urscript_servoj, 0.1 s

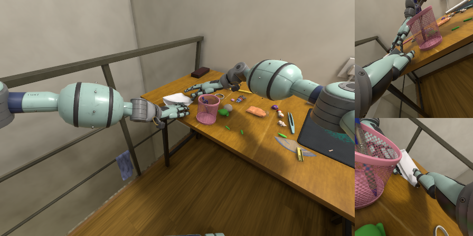R joints 91 30 -99 52 -46 50 123, 718 -158 740, 8 16 -98, 46 87 18, 10, tips 55 104 74, 16 105 124, 4 153 102, -18 145 97. L joints 97 28 -114 99 44 -27 68, 599 -14 701, 15 -23 -96, -76 60 -26, 31, tips 55 -104 74, 27 -143 97, 5 -156 99, -18 -147 95. Torso joints 162. Camera 130 -4 1120, 78 -3 -62, -4 -100 0
servoj([1.5884, 0.5233, -1.7321, 0.9117, -0.8015, 0.8788, 2.1515]) # right
rq_move(228) # right
set_thumb([0.055, 0.104, 0.074]) # right
set_index([0.016, 0.105, 0.124]) # right
set_middle([0.004, 0.153, 0.102]) # right
set_ring([-0.018, 0.145, 0.097]) # right
servoj([1.6992, 0.4936, -1.9977, 1.7332, 0.7669, -0.4777, 1.1818]) # left
rq_move(173) # left
set_thumb([0.055, -0.104, 0.074]) # left
set_index([0.027, -0.143, 0.097]) # left
set_middle([0.005, -0.156, 0.099]) # left
set_ring([-0.018, -0.147, 0.095]) # left
set_torso([0.162])

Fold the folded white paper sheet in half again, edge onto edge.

servoj([1.5897, 0.5063, -1.7429, 0.9035, -0.8109, 0.8609, 2.1753]) # right
rq_move(222) # right
set_thumb([0.056, 0.104, 0.074]) # right
set_index([0.022, 0.111, 0.122]) # right
servoj([1.7080, 0.4837, -2.0140, 1.7247, 0.7989, -0.4724, 1.1703]) # left
rq_move(176) # left
set_thumb([0.056, -0.104, 0.075]) # left
set_index([0.026, -0.144, 0.097]) # left
set_middle([0.005, -0.153, 0.102]) # left
set_ring([-0.018, -0.145, 0.097]) # left
